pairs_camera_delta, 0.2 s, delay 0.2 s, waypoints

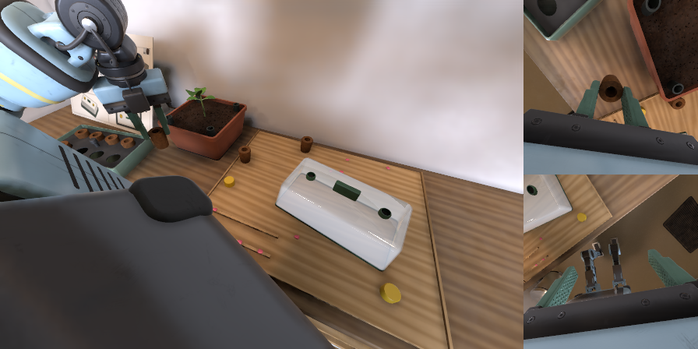R 238 118 72, 0 67 74, 70 53 -48, 110. L -243 -100 434, -5 60 80, 90 -32 29, 34. Base. Head 46 48. Camera 403, 0 -67 -74

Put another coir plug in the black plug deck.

R: position x=-1 y=+0 z=+0 rotation rx=+0.0 ry=+0.0 rz=+0.0 | L: position x=-89 y=-7 z=+16 rotation rx=+0.3 ry=-10.8 rz=-11.5 grip=-4 | base forward=+0 left=+0 turn_left=+0.0
